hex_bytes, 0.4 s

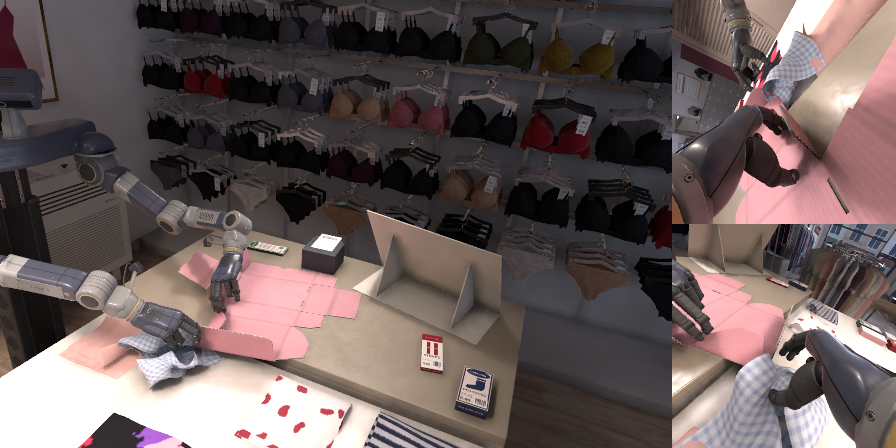R -330 774 958, 27 92 30, 95 -21 -22, 57, tips 15 11 124, 24 82 125, 6 83 125, -10 41 66, -22 39 60. L -257 798 1154, 25 94 -24, 35 14 93, 65, tips 11 -7 124, 24 -87 125, 6 -86 126, -10 -40 65, -21 -40 58. Base. Camera 820, 3 41 91, 100 -7 0

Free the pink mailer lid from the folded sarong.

7BA7E78C48008008006758008008008008008008008008008008008008008008007FD7FF8058008008005348128138078008008008007F27FF80280080F7FB80D80C7FF801803
